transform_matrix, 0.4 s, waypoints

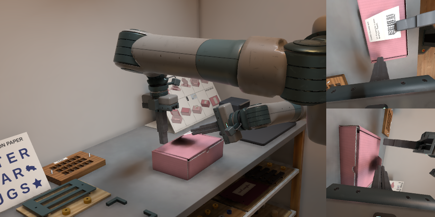R 611 -77 137, 92 10 -38, 37 4 93, 0. L 672 26 120, -7 -1 -100, -100 -7 7, 0. Base. Camera -241 964 646, 66 -69 -30, -73 -69 -4
right matrix: -0.102 0.374 0.922 0.611 0.995 0.037 0.095 -0.077 0.002 0.927 -0.376 0.137; gripper: 0.000
left matrix: 0.073 -0.995 -0.068 0.672 -0.997 -0.072 -0.007 0.026 0.002 0.068 -0.998 0.120; gripper: 0.000
base: 0.000 0.000 0.000

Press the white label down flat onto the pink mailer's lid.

right matrix: -0.101 0.284 0.954 0.594 0.995 0.028 0.098 -0.078 0.001 0.959 -0.285 0.105
left matrix: 0.098 -0.989 -0.112 0.681 -0.995 -0.097 -0.010 -0.047 -0.001 0.113 -0.994 0.106; gripper: 0.001
